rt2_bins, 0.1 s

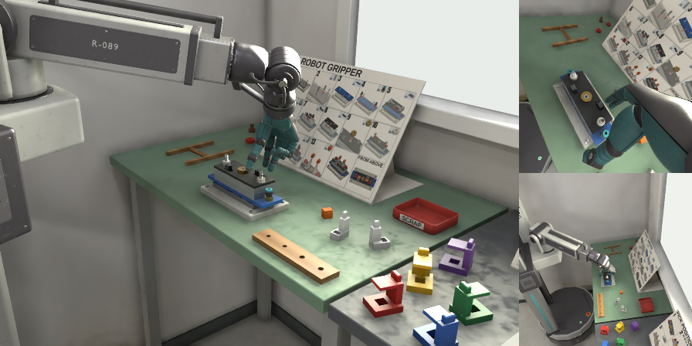R 396 -330 111, -36 16 -92, 92 21 -32, 91, tips 17 -7 122, 23 100 120, 6 98 124, -9 31 78, -18 32 70. Base. Camera -479 -951 529, 75 54 -38, 58 -81 0

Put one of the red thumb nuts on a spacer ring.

0 128 128 128 128 128 128 0 127 128 128 128 129 128 128 128 128 128 128 128 128 128 128 128 128 128
